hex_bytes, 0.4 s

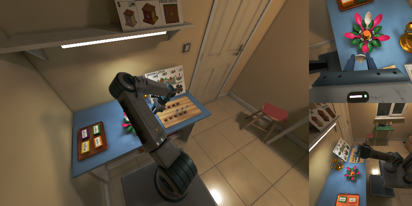R -18 662 538, -54 84 -12, -22 0 97, 34. Base. Camera 1627, 0 72 69, 100 0 0

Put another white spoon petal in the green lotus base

A3479DA4FB6373C283FFF800800800
